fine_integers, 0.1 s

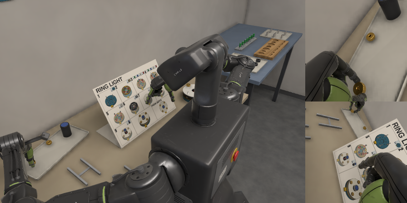R 329 -230 1040, 0 2 -100, 71 71 1, 72, tips 15 -12 123, 15 105 124, 7 44 75, -10 40 67, -21 39 59. L 639 253 884, 0 0 -100, -90 43 0, 10, tips 15 -28 124, 15 -62 126, 7 -44 65, -10 -42 58, -22 -41 53. Base. Camera -175 480 1614, 51 -66 -55, -80 -60 -2
32851,-22989,104006,-11986,-28940,-218,7157,1529,-1200,12299,1488,10539,12359,657,4375,7486,-1031,3986,6652,-2106,3874,5934,63923,25330,88396,-16733,26558,25,1045,1516,-2767,12435,1528,-6200,12563,687,-4425,6472,-988,-4198,5761,-2174,-4139,5261,0,0,0

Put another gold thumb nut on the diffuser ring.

32831,-22992,104014,-11993,-28954,-229,7167,1583,-1212,12294,1474,10567,12421,659,4375,7476,-1035,3994,6651,-2094,3871,5931,62526,25691,89882,-16750,26553,34,0,1519,-3634,12249,1637,-5350,12368,678,-4423,6458,-1000,-4142,5815,-2148,-4139,5257,4,0,1
